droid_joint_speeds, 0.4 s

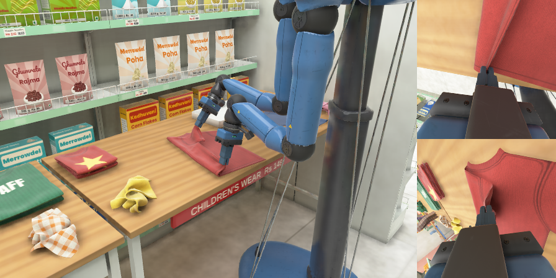R joints 37 -7 111 35 -90 20, 436 -326 883, 50 35 -79, -63 -49 -61, 2. L joints -55 -4 109 -16 -105 -1, 313 -18 851, 21 16 -97, -76 -59 -26, 4. Torso joints 721. Base. Camera 295 1164 1454, 6 -92 -40, -100 -6 -1

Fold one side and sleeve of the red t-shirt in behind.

[0.27, 0.00, -0.35, 0.28, 0.08, -0.42, 0.97, -0.12, 0.04, -0.16, -0.08, 0.02, 0.12, 1.00, 0.000, 0.000, 0.000, 0.000]
